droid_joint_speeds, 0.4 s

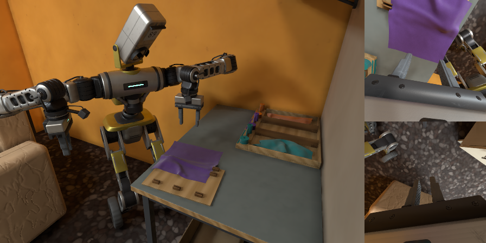R joints 93 74 -73 115 100 -107 -33, 365 -331 908, 0 0 -100, 97 -25 0, 22. L joints 112 43 -97 116 108 -91 26, 371 141 900, 0 0 -100, -72 -69 0, 59. Torso joints 263. Base. Camera 1116 -286 1321, -80 42 -44, 47 88 -1

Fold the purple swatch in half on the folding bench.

[0.00, -0.01, 0.00, 0.00, 0.00, 0.00, 0.01, 0.80, 0.00, 0.01, 0.00, 0.00, 0.00, 0.00, 0.00, 0.46, 0.000, 0.000, 0.000, 0.347]
